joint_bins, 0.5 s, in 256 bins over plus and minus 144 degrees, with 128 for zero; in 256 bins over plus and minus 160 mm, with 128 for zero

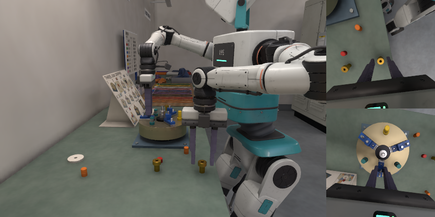R joints 112 19 -112 97 -71 74 -96, 444 -59 941, 0 0 -100, 22 97 0, 21. L joints 77 72 -89 137 -101 85 -43, 303 265 862, 0 -1 -100, -95 31 0, 46. Torso joints 349. Base. Camera 509 881 1192, -13 -96 -24, -99 14 -1

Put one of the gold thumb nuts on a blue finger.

128 128 128 128 128 128 128 91 128 128 128 128 128 128 128 0 128 128 128 128
